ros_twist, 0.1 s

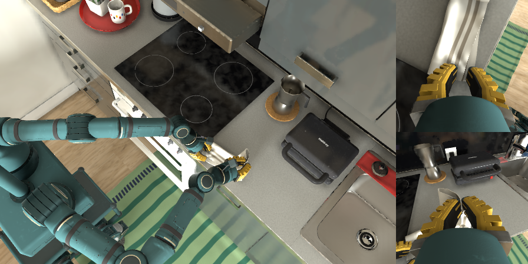R 642 -532 1048, 91 -25 -34, -23 -97 9, 1. L 616 -364 920, 25 -48 -84, -94 -31 -11, 19. Camera 170 -710 2226, 34 30 -89, 71 -71 3

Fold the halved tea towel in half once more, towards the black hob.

right_twist: {linear: {x: 0.000, y: 0.000, z: 0.000}, angular: {x: 0.00, y: 0.00, z: 0.00}}
right_gripper: {position: 0.002}
left_twist: {linear: {x: 0.000, y: 0.000, z: 0.000}, angular: {x: 0.00, y: 0.00, z: 0.00}}
left_gripper: {position: 0.018}
